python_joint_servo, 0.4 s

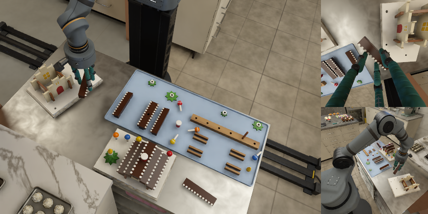R joints -51 63 49 88 -13 50 133, 575 30 129, 0 0 -100, 36 -93 0, 44. Torso joints 851. Base. Camera 1063 495 1008, -50 -15 -85, -42 90 8
arm.servo_j([-0.887, 1.103, 0.857, 1.532, -0.228, 0.873, 2.328])
arm.gripper.move(0.044)
torso.move(0.851)
base.move(0.000, 0.000, 0.000)

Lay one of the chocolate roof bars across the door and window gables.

arm.servo_j([-0.808, 1.086, 0.766, 1.581, -0.237, 0.928, 1.959])
arm.gripper.move(0.039)
